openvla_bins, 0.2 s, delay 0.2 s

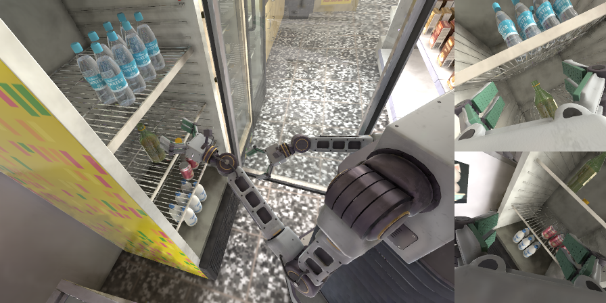R 111 66 998, -87 44 23, -34 -86 38, 112. L -197 -72 796, -85 -51 13, 46 -58 67, 112. Camera 1731, -14 -64 -75

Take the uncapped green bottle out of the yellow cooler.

126 140 139 111 121 133 255 129 135 135 125 142 115 255
